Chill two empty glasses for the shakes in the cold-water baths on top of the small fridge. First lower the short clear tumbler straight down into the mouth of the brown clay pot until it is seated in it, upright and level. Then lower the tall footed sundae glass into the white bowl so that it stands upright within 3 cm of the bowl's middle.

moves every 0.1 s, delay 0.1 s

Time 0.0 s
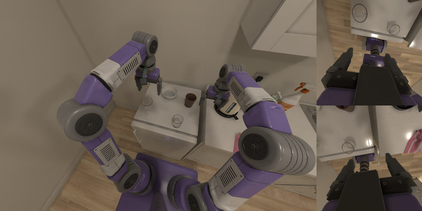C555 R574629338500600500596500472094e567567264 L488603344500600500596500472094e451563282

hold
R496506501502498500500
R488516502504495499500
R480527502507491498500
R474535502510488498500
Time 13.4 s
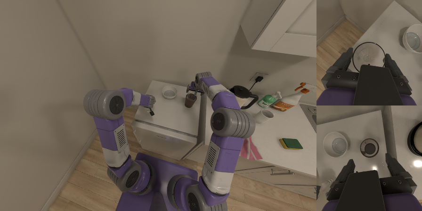C555 R568650385512591540596500472094e560582288 L476671378485579560597500524094e458570299

L500500500
L500500500500500500494
hold
L500500500
hold
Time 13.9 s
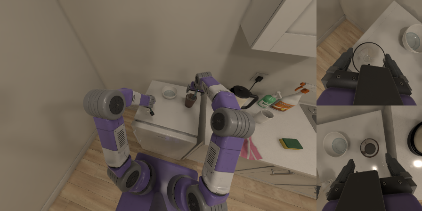C555 R568650385512591540596500472094e560582288 L476670378485579560597500524094e458570299

L500500500500500500494
hold
hold
L499500500500500500494
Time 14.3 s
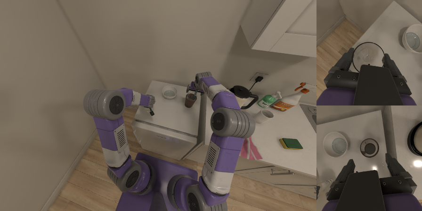C555 R568650385512591540596500472094e560582288 L476670378485579560597500524088e458570299

hold
hold
hold
L500490500
L501479499
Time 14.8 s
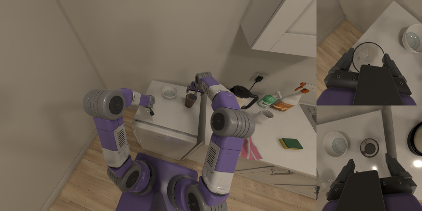C555 R568650385512591540596500472094e560582288 L476670378485579560597500524088e457570298

L503467501
L504460503501501500500
L512462511501504500500
L519470518501506500500
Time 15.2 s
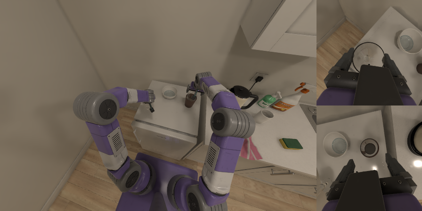C555 R568650385512591540596500472094e560582288 L478656379486579560597500523088e453567292

L520482519500506500500
L517491516500505500500
L510496509
hold
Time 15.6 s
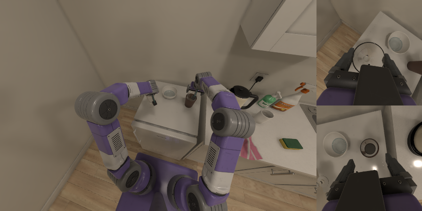C555 R568650385512591540596500472094e560582288 L485649386491579561599500515088e456568294

hold
hold
L509499508500503500500
L520499518500506500500
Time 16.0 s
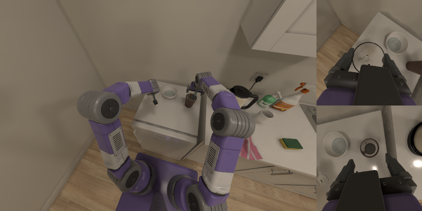C555 R568650385512591540596500472094e560582288 L486649387491579561599500515088e456568295

L530499527501508500500
L536498531501510500500
L538498533500511499500
L538499533500511499500
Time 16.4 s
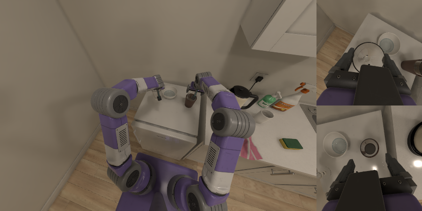C555 R568650385512591540596500472094e560582288 L500649399499579561600500501088e463575306

L537499533501511500500
L537499532501511500500
L537498532501511500500
L536498532501511500500
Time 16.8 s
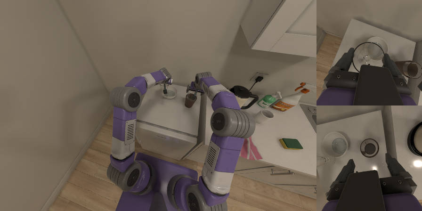C555 R568650385512591541596500472094e560582288 L514649412508579561599500486088e469584316

L530498527501509500500
L522498521501507499500
L512498511
hold
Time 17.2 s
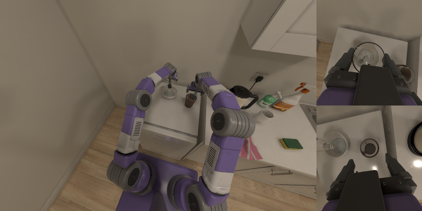C555 R568650385512591540596500472094e560582287 L527649424517579559596500473088e478599325

hold
hold
L500509500
L501520501
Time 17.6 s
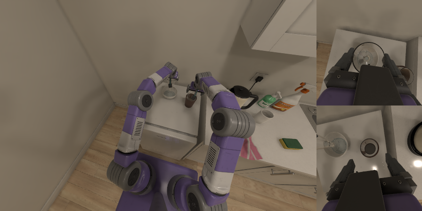C555 R568650385512591540596500472094e560582288 L528649425517578560596500472088e479600326

L500528501
L499528500
L500524499
L500518500
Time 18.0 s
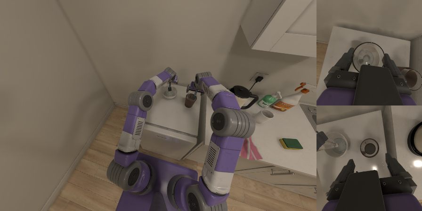C555 R568650385512591540596500472094e560582288 L528660425518578560596500472088e479603327

L500514500
L500511499
L500506499
hold
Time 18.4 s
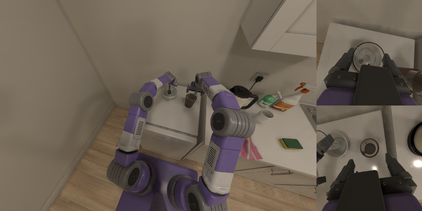C555 R568650385512591540596500472094e560582288 L528667425517578560596500472088e479605328

R500500500
hold
L501502500499500500514
hold
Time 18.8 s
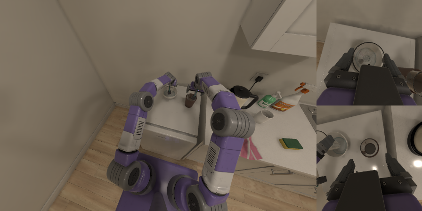C555 R568650385512591540596500472094e560582288 L528667425517578560596500472088e479605328

hold
hold
L499498499
L497491494
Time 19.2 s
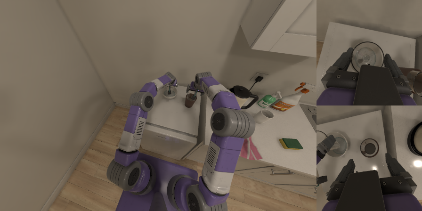C555 R568650385512591540596500472094e560582288 L528668425517579559596500472094e479605328

L496483488
L495478484
L494475482
L494470479
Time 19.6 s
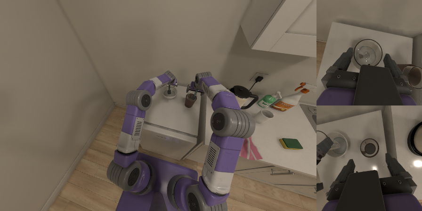C555 R568650385512591540596500472094e560582288 L527661421517579559596500472094e477598325

L494467478
L495469480
L496475484
L498486491
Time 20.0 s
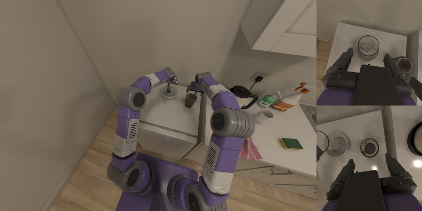C555 R568650385512591540596500472094e560582288 L524648412517578560596500472094e472586317

hold
hold
hold
hold
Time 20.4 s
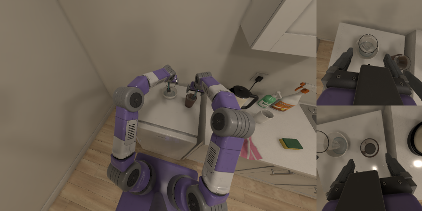C555 R568650385512591540596500472094e560582288 L524644409517579559596500472094e470583315

hold
hold
hold
hold
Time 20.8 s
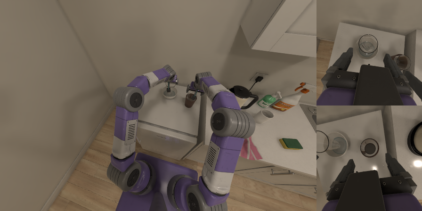C555 R568650385512591540596500472094e560582288 L524644409517579559596500472094e471584315

hold
hold
hold
hold
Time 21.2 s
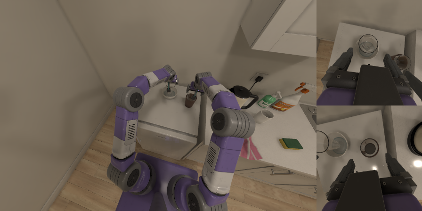C555 R568650385512591540596500472094e560582288 L524644409517579559596500472094e471584315

done
